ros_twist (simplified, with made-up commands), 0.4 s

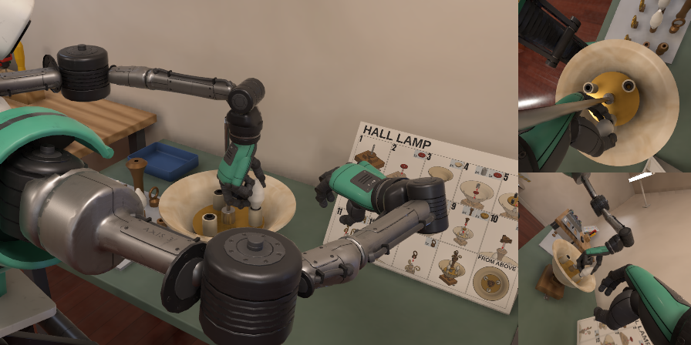R 491 -339 992, 34 47 -81, 0 87 50, 28, tips 15 25 124, 24 68 125, 6 69 125, -10 40 66, -21 39 60. L 526 -108 916, 54 -17 -82, 77 -30 57, 28, tips 19 -26 124, 24 -66 125, 7 -72 126, -11 -43 56, -22 -42 51. Base. Camera -200 -813 1504, 64 61 -47, 69 -72 1

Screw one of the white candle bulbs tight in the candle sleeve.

right_twist: {linear: {x: 0.000, y: 0.000, z: 0.000}, angular: {x: 0.00, y: 0.00, z: 0.00}}
right_gripper: {position: 0.028}
right_thumb: {thumb_x: 0.000, thumb_y: 0.000, thumb_z: 0.000}
right_index: {index_x: 0.000, index_y: 0.000, index_z: 0.000}
right_middle: {middle_x: 0.000, middle_y: 0.000, middle_z: 0.000}
right_ring: {ring_x: 0.000, ring_y: 0.000, ring_z: 0.000}
right_little: {little_x: 0.000, little_y: 0.000, little_z: 0.000}
left_twist: {linear: {x: 0.001, y: -0.001, z: 0.006}, angular: {x: 0.00, y: 0.00, z: 0.00}}
left_gripper: {position: 0.032}
left_thumb: {thumb_x: 0.023, thumb_y: 0.028, thumb_z: 0.006}
left_index: {index_x: 0.001, index_y: -0.011, index_z: 0.001}
left_middle: {middle_x: -0.001, middle_y: -0.027, middle_z: 0.006}
left_ring: {ring_x: 0.000, ring_y: 0.000, ring_z: 0.000}
left_little: {little_x: 0.000, little_y: 0.000, little_z: 0.000}
cmd_vel: {linear: {x: 0.000, y: 0.000}, angular: {z: 0.000}}
